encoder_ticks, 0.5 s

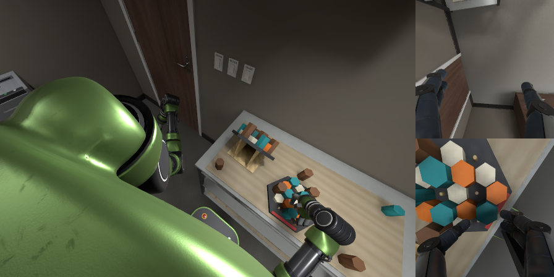R joints 6 -17 132 22 -83 143, 394 -222 117, 1 -6 -100, -83 -55 2, 51, tips 0 -34 145, 12 34 147, -12 34 146. L joints 45 17 89 -37 -114 -64, 389 622 87, 15 19 -97, -98 18 -11, 126, tips 0 75 145, 12 -74 147, -12 -74 147. Torso joints 717. Base. Camera 88 45 849, 43 34 -84, 62 -78 0
2122,1856,3554,2299,1103,3671,51,0,-34,145,12,34,147,-12,34,146,2562,2246,3061,1630,752,1324,126,0,75,145,12,-74,147,-12,-74,147,717,0,0,2048

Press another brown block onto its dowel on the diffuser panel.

1967,1821,3605,2272,1133,3540,56,0,-37,145,12,36,147,-12,36,146,2562,2246,3061,1630,753,1325,126,0,75,145,12,-74,147,-12,-74,147,717,0,0,2048
